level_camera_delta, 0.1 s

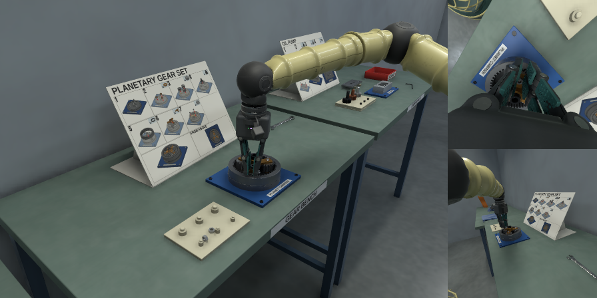R 75 447 807, 1 100 0, -97 1 23, 12. Base. Camera 530, 0 44 90, 100 0 0

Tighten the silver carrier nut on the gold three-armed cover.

R492500504501551501488 B500500500
